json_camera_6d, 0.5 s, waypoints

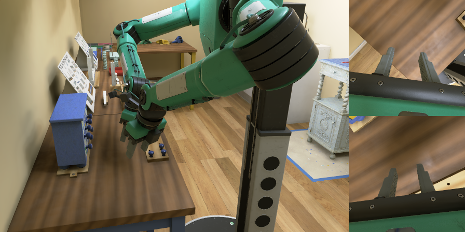R -192 78 1177, -29 88 38, 14 -35 92, 36. L -110 101 897, -32 72 62, 68 -27 68, 46. Base. Camera 625, 1 -92 -39
{"right": {"position": [-0.192, 0.078, 1.177], "rotation": [-0.945, -0.326, 0.022, 0.143, -0.354, 0.924], "gripper": 0.036}, "left": {"position": [-0.110, 0.101, 0.897], "rotation": [-0.656, -0.637, 0.405, 0.684, -0.275, 0.676], "gripper": 0.046}, "base": [0.000, 0.000, 0.000]}

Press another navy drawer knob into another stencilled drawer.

{"right": {"position": [-0.118, 0.076, 1.216], "rotation": [-0.884, 0.052, 0.464, 0.427, -0.309, 0.850], "gripper": 0.036}, "left": {"position": [-0.110, 0.101, 0.897], "rotation": [-0.656, -0.637, 0.405, 0.684, -0.274, 0.676], "gripper": 0.046}, "base": [0.000, 0.000, 0.000]}
